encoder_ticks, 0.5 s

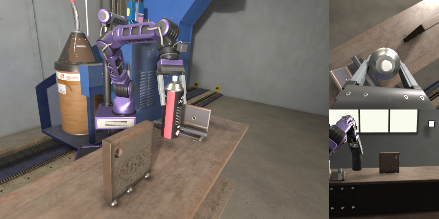R joints 115 41 74 69 -52 74 -149, 165 -619 1166, 7 -42 -91, -99 -17 0, 65. Torso joints 80. Camera -10 -1218 1349, 23 92 -33, 97 -21 7
3359,2518,2893,2836,1452,2892,352,65,80

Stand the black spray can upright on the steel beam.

3357,2513,2911,2914,1460,2840,341,55,80
